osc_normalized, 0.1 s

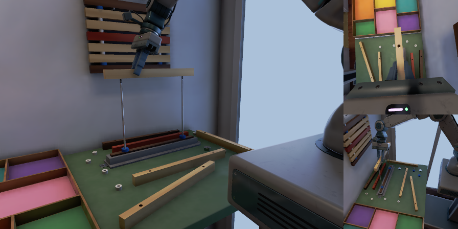R 618 221 297, -5 42 -91, 99 11 0, 17. Base. Camera -103 461 315, 87 -45 -21, -46 -89 -1

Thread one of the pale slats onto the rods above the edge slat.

[0.002, -0.006, -0.013, 0.000, 0.000, 0.000, 1.00, 0.000, 0.000, 0.000]
